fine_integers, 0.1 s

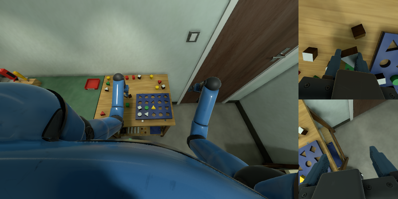R 586 -215 1030, 43 0 -90, 0 -100 0, 94. L 510 353 870, 1 0 -100, 23 -97 0, 33. Base. Camera 94 16 1636, 48 13 -87, 25 -97 0
58596,-21488,102969,30588,-17,6969,9400,50999,35311,86974,-31172,-3565,-112,3296,0,0,0

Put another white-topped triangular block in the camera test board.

58613,-21471,102985,30588,-13,6973,9400,51500,30105,86921,-31082,-4314,39,0,-9,-9,2
